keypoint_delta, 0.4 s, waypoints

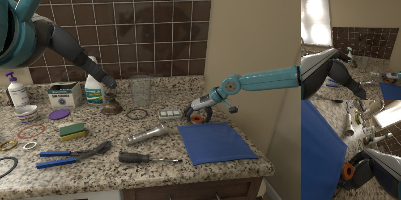R 201 426 695, 4 94 33, -98 -2 18, 64, tips 15 8 124, 21 86 125, 4 87 125. L -100 76 301, 48 66 57, 61 22 -77, 96, tips 15 12 123, 21 -106 124, 4 -106 125. Camera 446, -1 43 91, 100 3 0

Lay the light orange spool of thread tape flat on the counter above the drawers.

R500500500495500501504500499t500503500i500496500m500497500 L500500500
